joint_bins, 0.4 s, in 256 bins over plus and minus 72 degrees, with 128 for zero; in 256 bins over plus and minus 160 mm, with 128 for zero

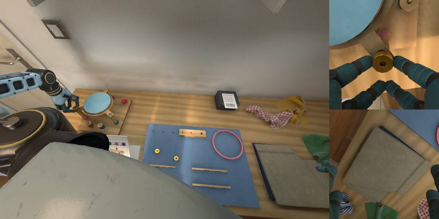R joints 86 94 -88 113 90 -88 -41, 378 -439 283, 0 0 -100, 50 87 0, 112, tips 19 -66 131, 19 66 131, -19 66 131, -19 -66 131. L joints 79 113 -111 88 90 -58 -11, 201 664 143, -3 8 -100, -97 -23 1, 21, tips 19 17 131, 19 -20 131, -19 -4 131, -19 8 131. Torso joints 805. Base. Head 29 57. Camera 113 34 712, 47 26 -84, 48 -88 0

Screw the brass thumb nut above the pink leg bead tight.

128 128 128 128 128 128 128 255 128 128 128 128 128 128 128 128 128 128 128 128 128 128 128 128 129 131 99 13 128 128 128 128 130 127 128 129 127 128 127 127 128 128 128 128 128 128
